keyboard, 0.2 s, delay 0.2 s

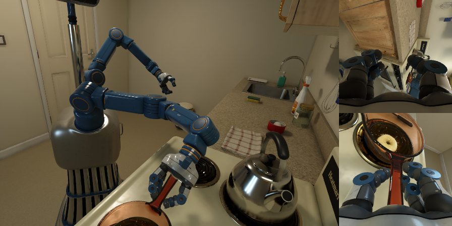R 13 393 358, -53 58 -62, -85 -34 41, 15, tips 0 -21 116, 15 21 117, -16 12 121. L 37 346 1215, 66 50 -56, 38 -86 -33, 45, tips 0 34 116, 15 -34 117, -15 -34 117. Camera 471, 3 40 92, 100 -8 0

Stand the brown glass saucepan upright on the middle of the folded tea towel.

R> x15 thumb 0 12 -7 index 0 -9 -5 middle 0 -8 -6 L> x1
